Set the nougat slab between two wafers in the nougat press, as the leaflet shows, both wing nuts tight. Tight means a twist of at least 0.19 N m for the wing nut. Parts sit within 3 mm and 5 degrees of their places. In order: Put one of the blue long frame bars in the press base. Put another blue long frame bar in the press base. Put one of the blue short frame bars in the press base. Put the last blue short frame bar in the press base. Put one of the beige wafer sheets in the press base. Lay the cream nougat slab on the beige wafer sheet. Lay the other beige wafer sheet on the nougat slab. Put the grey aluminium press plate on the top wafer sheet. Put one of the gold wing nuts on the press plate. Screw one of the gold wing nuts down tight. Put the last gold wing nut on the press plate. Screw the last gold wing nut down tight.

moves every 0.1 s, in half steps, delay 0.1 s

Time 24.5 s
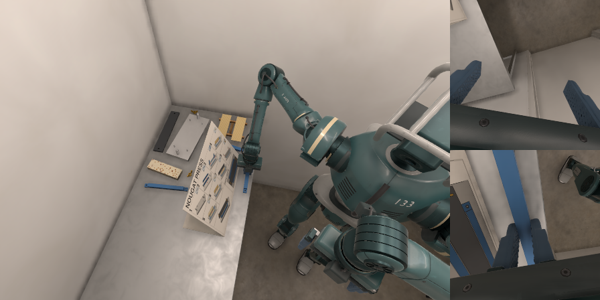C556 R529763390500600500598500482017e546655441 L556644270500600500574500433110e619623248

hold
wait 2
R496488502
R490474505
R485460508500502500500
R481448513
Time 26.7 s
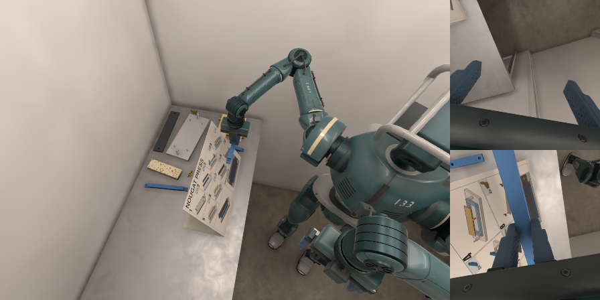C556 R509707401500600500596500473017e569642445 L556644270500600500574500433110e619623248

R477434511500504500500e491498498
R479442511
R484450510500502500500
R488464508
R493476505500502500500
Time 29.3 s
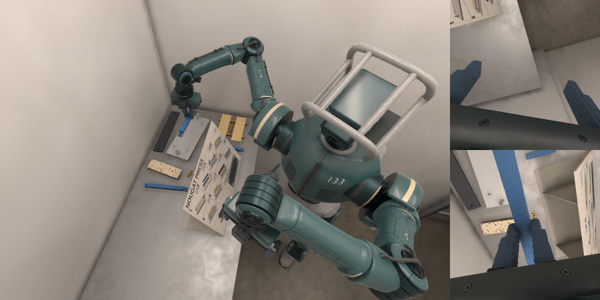C556 R460692421501600499596499471017e523640461 L512644287500600500574500433110e575623265

B505487500
hold
hold
hold
hold
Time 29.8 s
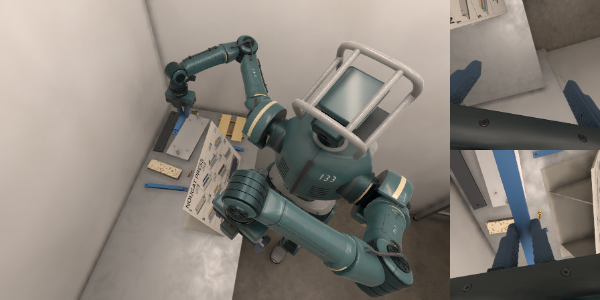C556 R457691422500600499596500471017e520640462 L509644288500600500574500433110e572623266

hold
hold
hold
hold
R500504500 L500506500
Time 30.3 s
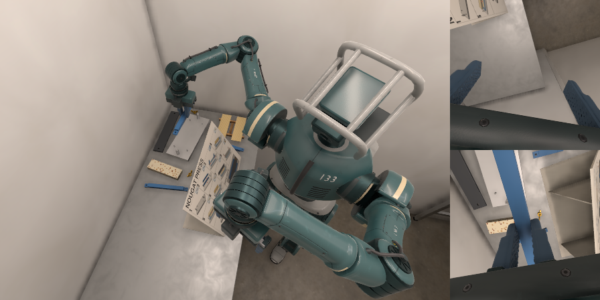C556 R457692422500600499596500471017e520640462 L509644288500600500574500433110e572623266

R500520500e500518500 L500520500e500518500
R500536500e500536500 L500536500e500536500
R500548500e500546500 L500548500e501548499
R500552500e500546500 L500552500e501548496
R500548500e500544500 L500548500e500546497
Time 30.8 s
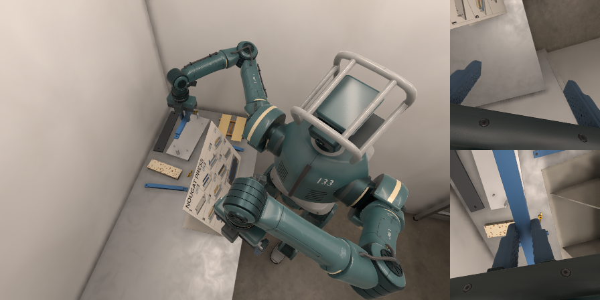C556 R457701422501600499596499471017e520649463 L509653288500600500574500433110e572632266

R500536500e500542500 L500538500e499542501
R500522500e500534500 L500524500e499530507
hold
hold
hold
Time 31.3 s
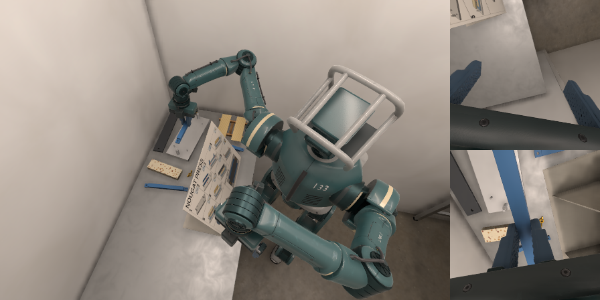C556 R457706422500600499596500471017e520655462 L509659288500600500574500433110e572638266

hold
hold
R494508510
R486516522
R479524532500502500500
R477532538
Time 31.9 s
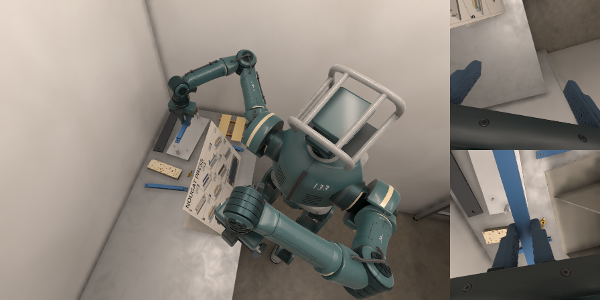C556 R455709425501600499596499471017e520656463 L509659288500600500574500433110e572638266

R476540543501502501500
R474544544501502501500
R474548544
R473552543500502500500
R474554544500504500500
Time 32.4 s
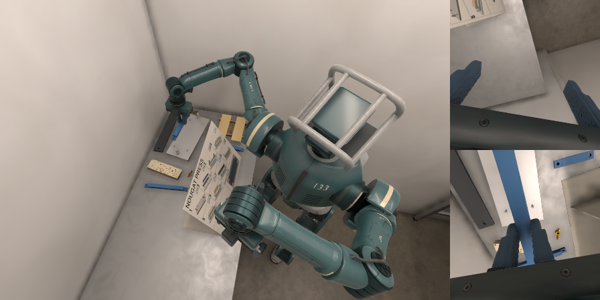C556 R448720436500600500595499469017e517659463 L509659288500600500574500433110e572638266

R479552545
R483554544501502501500
R484556542501502501500
R487558539
R488558535
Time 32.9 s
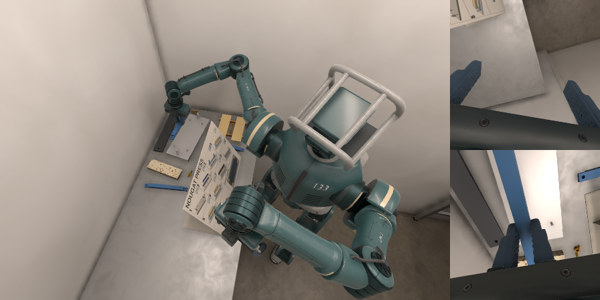C556 R443735447500600500594500467017e514662463 L509659288500600500574500433110e572638266

R490554529
R493544523501502501500
R495532517
R497522513
R496512507
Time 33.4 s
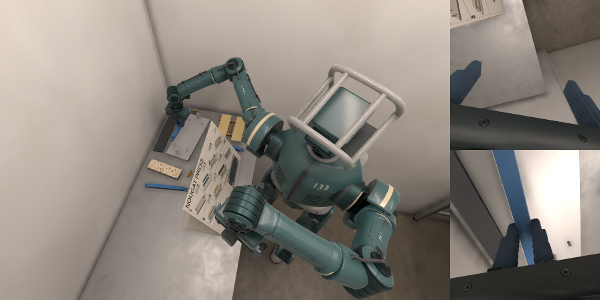C556 R440746453500600500594500466017e510665463 L509659288500600500574500433110e572638266

hold
hold
hold
R500502497
R500506497
R500514494499500499500
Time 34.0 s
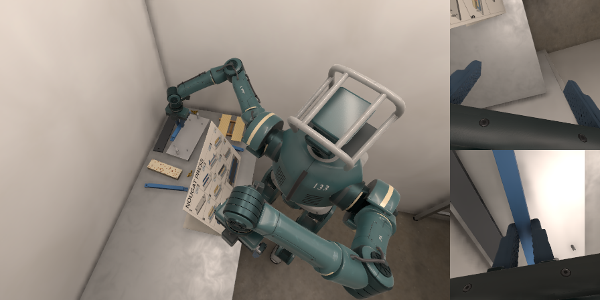C556 R440748453500600500594500466017e510666463 L509659288500600500574500433110e572638266

R500522494
R500526494
R498526496
R500526497
R498522496e494512500
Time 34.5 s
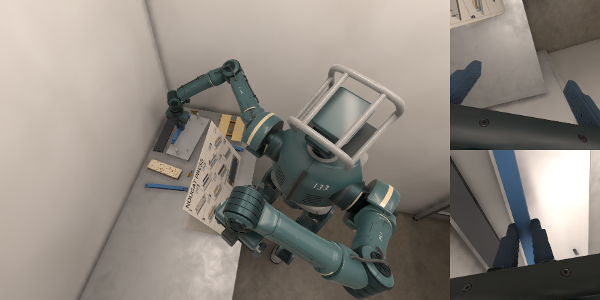C556 R440754452500600500594500466017e507667462 L509659288500600500574500433110e572638266

R500516497
R499510499
hold
hold
hold
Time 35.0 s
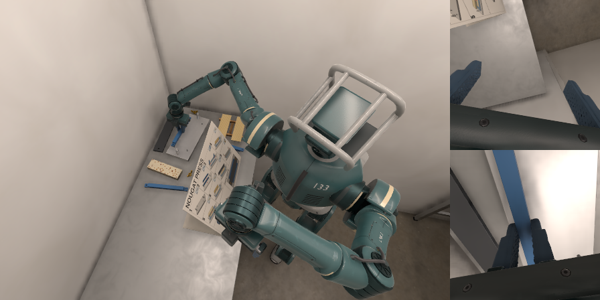C556 R440757452500600500594500466017e506669462 L509659288500600500574500433110e572638266

R501502501
R502504504
R500504506
R500504506
R500506503
R501506501
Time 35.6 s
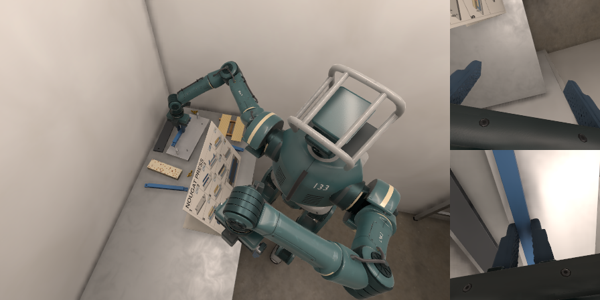C556 R440758453500600500594500466017e506669462 L509659288500600500574500433110e572638266

hold
hold
hold
R500502500500502500500
R500504500
R500506500
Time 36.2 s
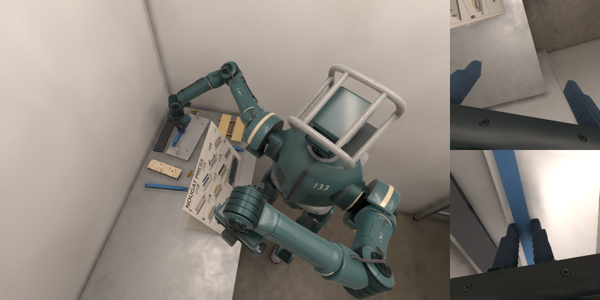C556 R440759453500600500594499465017e506670462 L509659288500600500574500433110e572638266

R500508500
R500508500
R500508500
R500506500
R500506500
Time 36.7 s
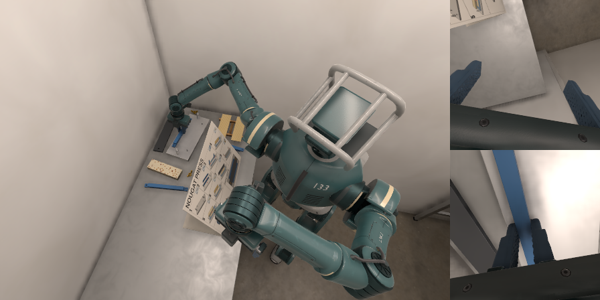C556 R440761453500600500594500465017e505670462 L509659288500600500574500433110e572638266

R500506500
R500506500
R500506500
R500506500
R500506500
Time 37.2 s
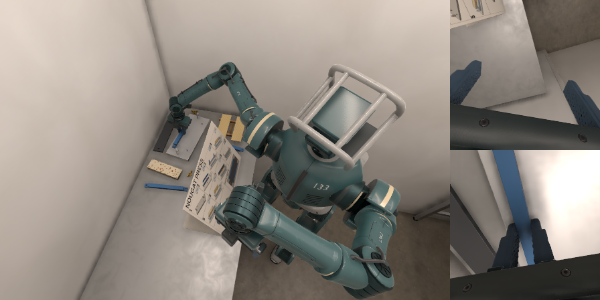C556 R440762453500600500594500465017e505670462 L509659288500600500574500433110e572638266

R500506500
R500500500
hold
hold
hold
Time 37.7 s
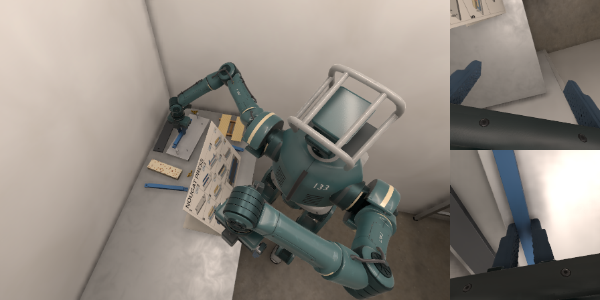C556 R440762453500600500594500465017e505670462 L509659288500600500574500433110e572638266

hold
hold
R500500500500500500514
R500500500500500500513
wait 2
R500500500500500500512
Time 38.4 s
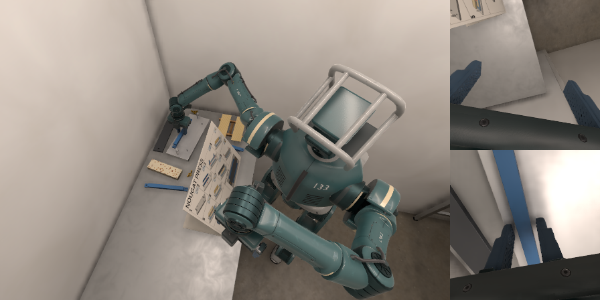C556 R440762453500600500594500465030e505670462 L509659288500600500574500433110e572638266

R500492500
R501482501
R501470501
R500462500
R499454499500502500500
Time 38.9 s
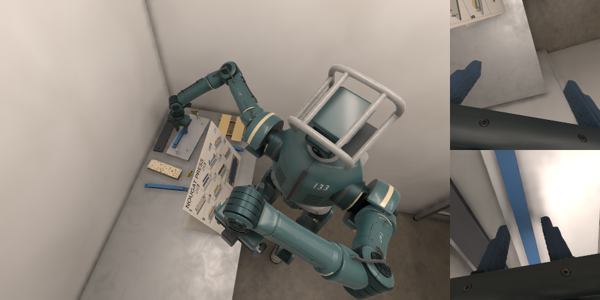C556 R440758453500600500594500465042e507668462 L509659288500600500574500433110e572638266

R501452499
R501456499
R500464500
R500474503
R503484503
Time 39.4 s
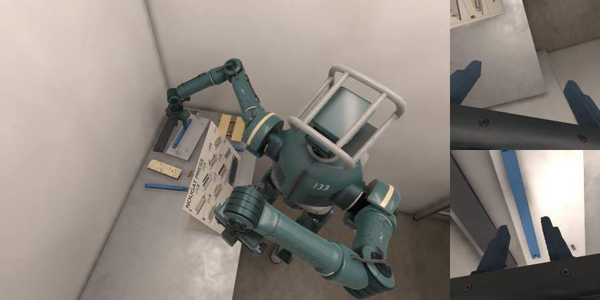C556 R440747453500600500593500464042e510665463 L509659288500600500574500433110e572638266

hold
R500498500
hold
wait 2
R500498500
R497494500501504501500
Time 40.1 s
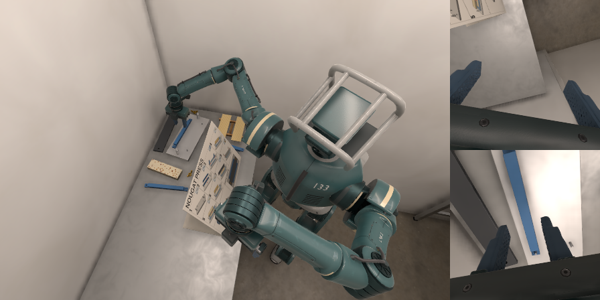C556 R441745453500600500593500464042e511665463 L509659288500600500574500433110e572638266

R492488501503506503500
R486482498504510504500e494486495
R483478495504512504500e488478492
R478474491506516505500e485472490
R472468489506518508500e482470487
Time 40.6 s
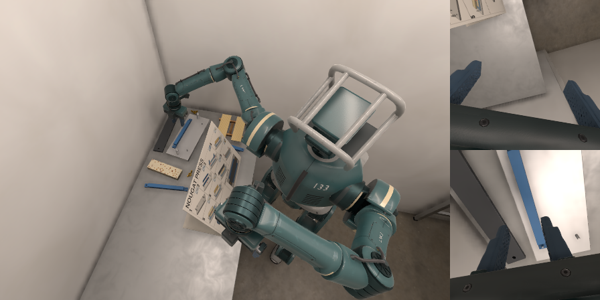C556 R436740452496600505589505454042e509661461 L509659288500600500574500433110e572637266

R469466483506520508500e481468483
R466462478506524508500e478466480
R464464471506526508500e473464476
R462464464505526510500e470462473
R460468454503526511500e467464471
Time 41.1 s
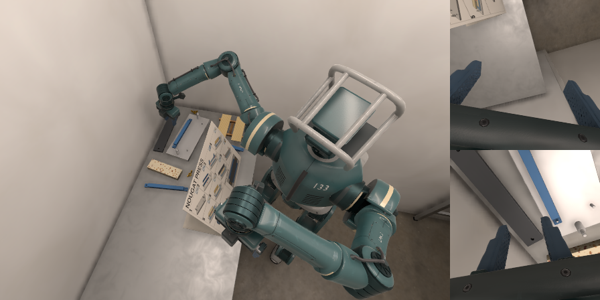C556 R428731446491599511577514438042e502652456 L509659288500600500574500433110e572638266

R460472446503526511500e464466468
R462478437502528510500e462470464
R465484431499528510500e459472461
R469492424496528510500e459476459
R474502418495528509500e456482459
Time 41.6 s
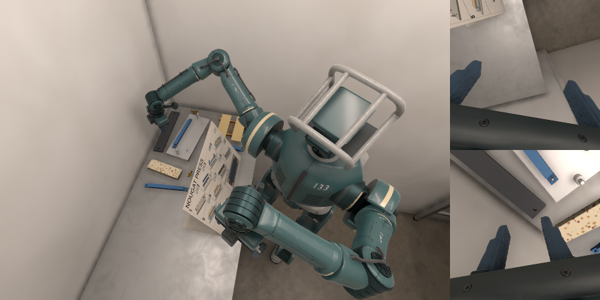C556 R418726427485598515556521420042e492644446 L509659288500600500574500433110e572637266

R481512413493528505500e455488457
R485518412492528503500e455492457
R492524410492530503500e456498456
R499530411490530502500e459504459
R505536413489528501500e462508461
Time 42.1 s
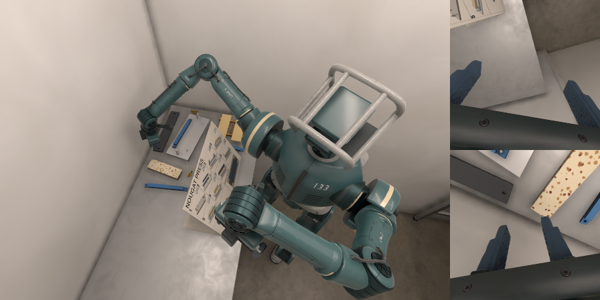C556 R416732404486598512532516407042e481643435 L509659288500600500574500433110e572638266

R509538417489528498500e462510464
R515540423488528495500
R520540429488526495500e470516471
R523540435490526494500
R522536442490524494500
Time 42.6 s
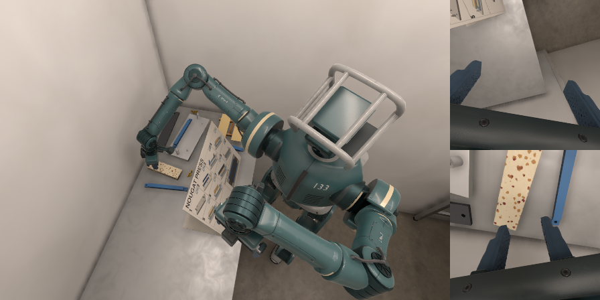C556 R421741387492599506511507401042e472646426 L509659288500600500574500433110e572638266

R523534450491522492500
R523530456493520493500
R520526462494518495500
R517522469494516495500
R514518478496512496500
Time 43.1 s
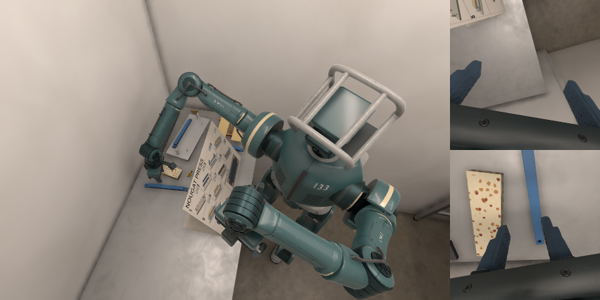C556 R426749376498600501494501400042e468651421 L509659288500600500574500433110e572638266

R510512485497508497500
R506506490499504499500
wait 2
R500500500
hold
R500502500500500500503
R500508500
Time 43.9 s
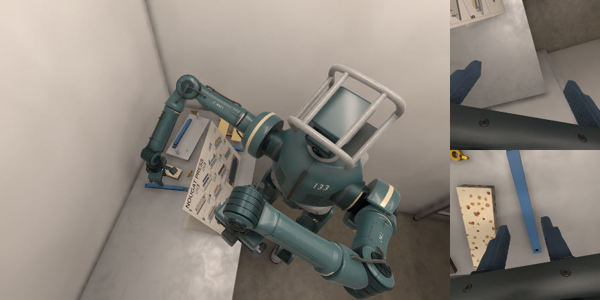C556 R428751373500600500490500401042e467651420 L509659288500600500574500433110e572638266

R501516499500500500495
R501524499
R501528499500502500495
R501534499
R501538496499500499500
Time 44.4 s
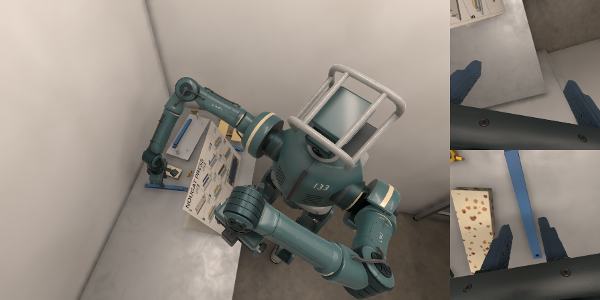C556 R428756373500600500489500401036e465654418 L509659288500600500574500433110e572638266

R500540497
R499540499500500500496
R500536500
R503530500
R501522499
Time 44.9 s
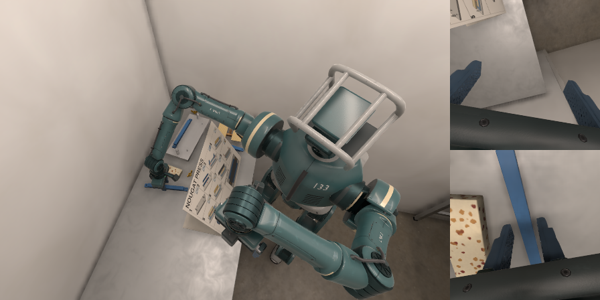C556 R428766373500600500489500401032e462659414 L509659288500600500574500433110e572638266

R500516500
hold
R500502500
hold
hold
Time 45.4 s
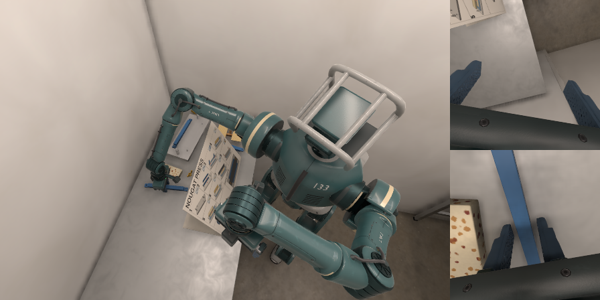C556 R428769373500600500489500401032e461660413 L509659288500600500574500433110e572638266

R500500500500500500468
hold
hold
hold
hold
hold
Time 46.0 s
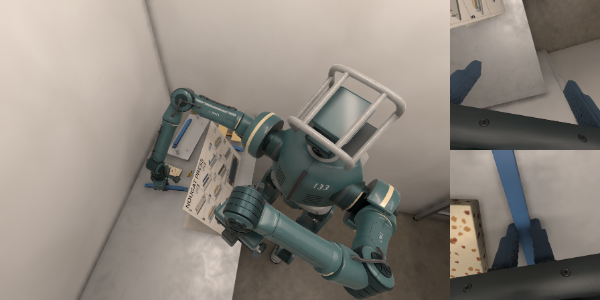C556 R428769373500600500489500401017e461660413 L509659288500600500574500433110e572638266

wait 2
R500488500
R499472501
R499456501500502500500
R502446504500504500500
R503434505500506500500
R505430512500510500500e526462525
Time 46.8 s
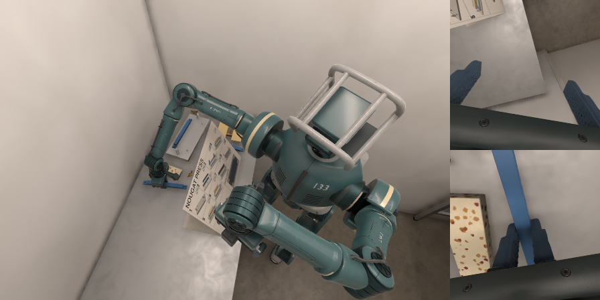C556 R428759373500600499487499401017e465655419 L509659288500600500574500433110e572638266

R507438522500520500500
R510452533501528499500
R515468543501532499500
R514478547500532500500
R513484549500532500500
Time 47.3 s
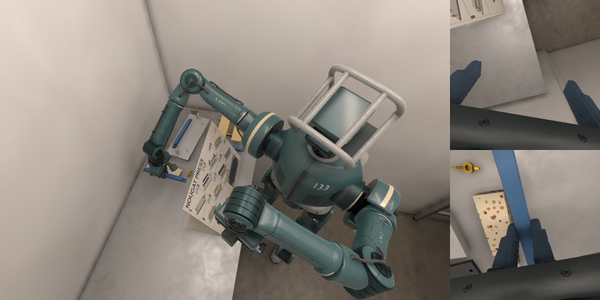C556 R431746381500600499467499406017e473647427 L509659288500600500574500433110e572638266

R513484549501532499500
R516486549501532499500
R516486549500532500500
R514490547500532500500
R511492547500532500500
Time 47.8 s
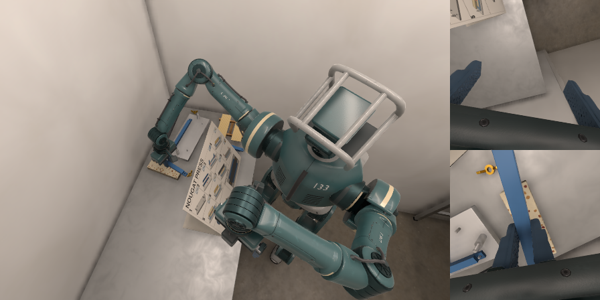C556 R434743394500600499441499419017e480640431 L509659288500600500574500433110e572638266

R511496547501532499500
R511498547501532499500
R514498547501532501500
R517498547501532501500
R518500548500532500500e518480500
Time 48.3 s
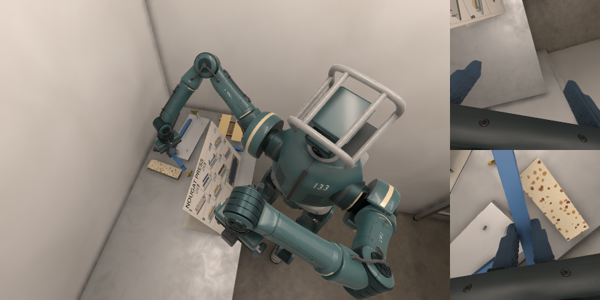C556 R438742407500600500419500442017e486635433 L509659288500600500574500433110e572638266

R518502548500532500500
R517500550501532499500
R517498547501532499500
R518498546500532500500
R521500545500532500500
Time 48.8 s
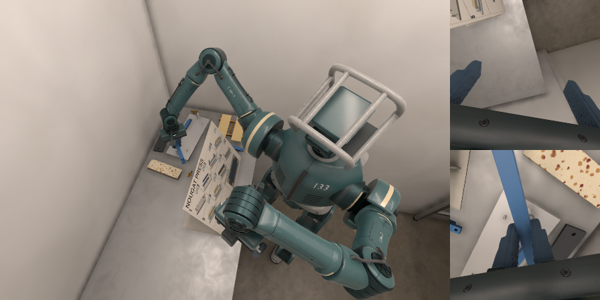C556 R442742418500600500406500465017e491631434 L509659288500600500574500433110e572637266

R521502545500530500500
R523502547500532500500
R524502545500532500500
R524502545501532499500
R524504545501532499500
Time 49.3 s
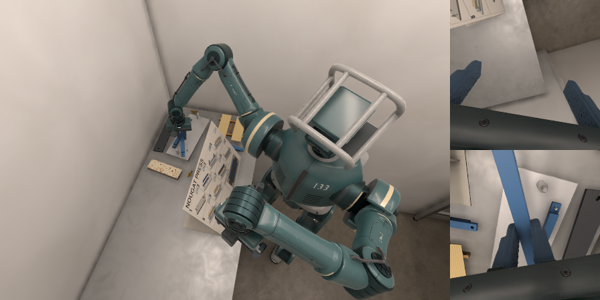C556 R448742430500600499400500493017e495629436 L509659288500600500574500433110e572637266

R524508545501532501500
R528512544501532501500
R529514542500530500500
R529524537500528500500e511514521
R527536532500526500500
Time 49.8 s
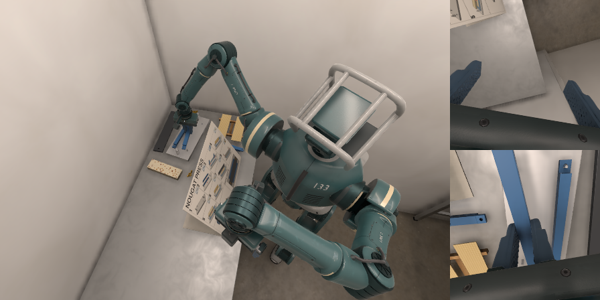C556 R454745442500600500402500521017e498630439 L509659288500600500574500433110e572637266

R520544523500520500500
R512546516501512499500
R507538507501506499500
R506526502
hold
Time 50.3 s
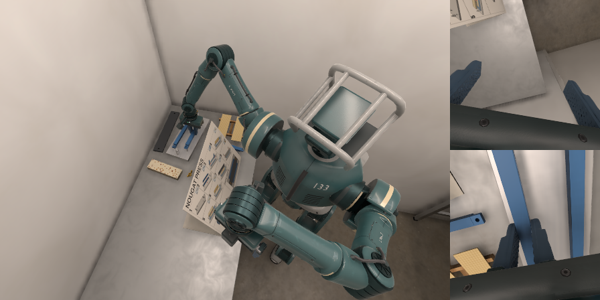C556 R458756446500600500406500534017e494636441 L509659288500600500574500433110e572637266

hold
hold
R499502499499500501500
R500506500499502501500
R499510501
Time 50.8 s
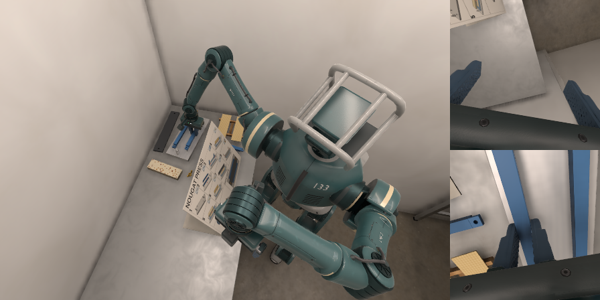C556 R459757446500600500406500534017e494636442 L509659288500600500574500433110e572637266

R497510500
R497510500
R499510499
R500510500
R501508501
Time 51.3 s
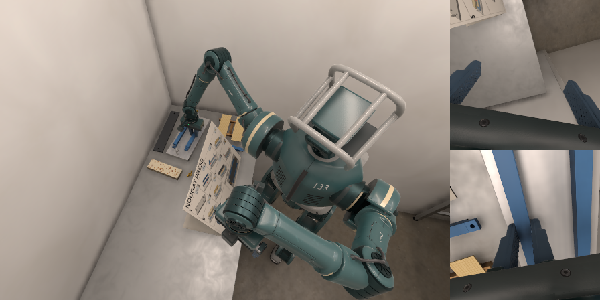C556 R458760446500600500406500535017e492638442 L509659288500600500574500433110e572637266

R499508501
R499508501
R500508500
R500508500
R500508500
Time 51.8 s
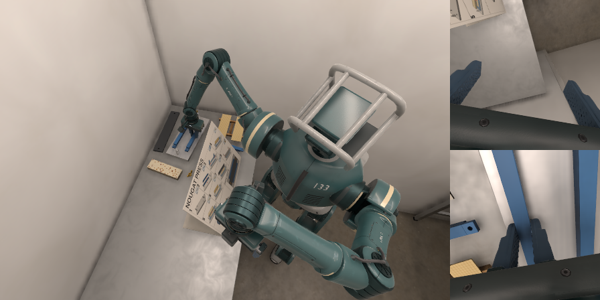C556 R458762446500600500406500535017e491640442 L509659288500600500574500433110e572637266

R500506500
R500506500
R501506501
R500500500
hold
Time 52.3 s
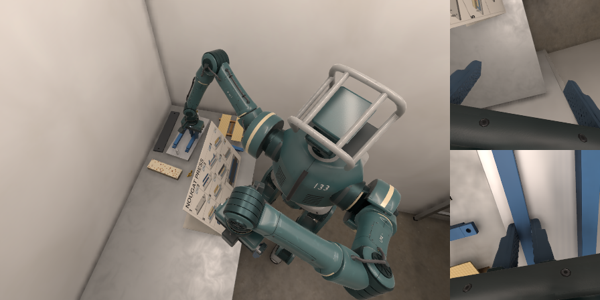C556 R458763446500600500406500535017e491640442 L509659288500600500574500433110e572637266

hold
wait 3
R500500500500500500515
R500500500500500500513
hold
hold
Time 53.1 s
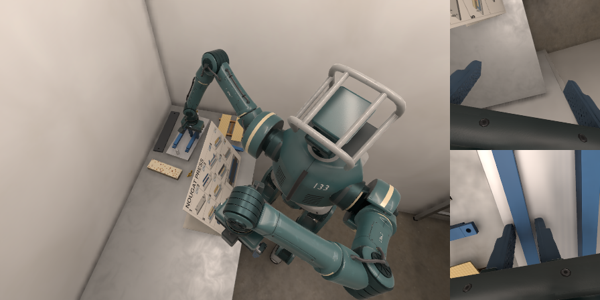C556 R458763446500600500406500535030e491640442 L509659288500600500574500433110e572637266

R500500500500500500506
R500494500
R500482500500500500526
R500468500
R501458501500500500540
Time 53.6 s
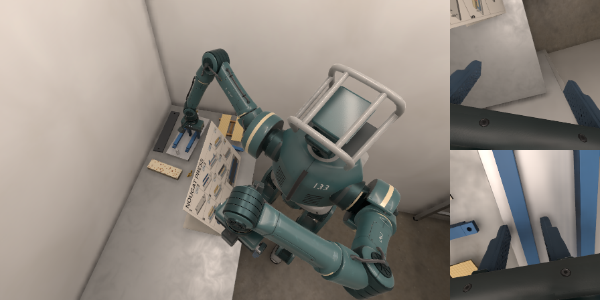C556 R458761446500600500406500535049e493638442 L509659288500600500574500433110e572637266

R507454498497500500540
R515454492493498502540
R528460487489498503538
R539468484485496505500
R548480479485496505500
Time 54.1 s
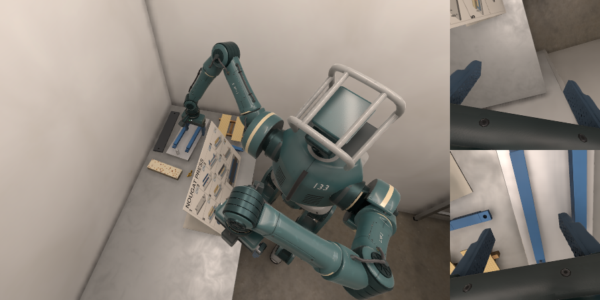C556 R462749445498600495406500534094e506631444 L509659288500600500574500433110e572637266

R554492478488496505500
R554504481490496502500
R554512481492498501500
R546518485493498502500
R535520485
